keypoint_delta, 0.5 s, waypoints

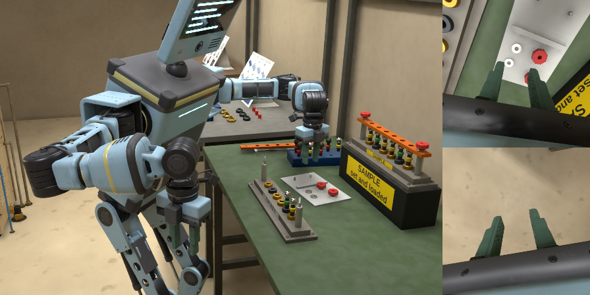R -80 550 844, 0 100 1, 85 0 -53, 38. L 309 596 1451, 0 100 0, 87 0 49, 35. Base. Camera 731, 0 36 93, 100 0 0

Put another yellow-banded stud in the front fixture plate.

R500500500 L596504670491499514508499491 B500500500
